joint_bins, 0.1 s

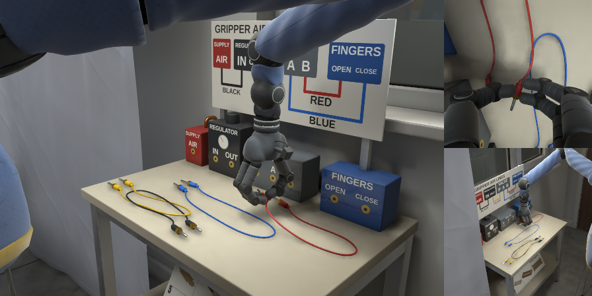R joints 107 52 -123 115 -68 1 6, 672 -341 37, 1 1 -100, -81 59 0, 8, tips 0 -15 157, 15 16 158, -15 13 160. Torso joints 605. Camera -191 -627 447, 87 40 -29, 42 -91 -1

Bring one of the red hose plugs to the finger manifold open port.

129 129 128 128 127 128 128 0 128 128 128 128 128 128 128 128 128 128
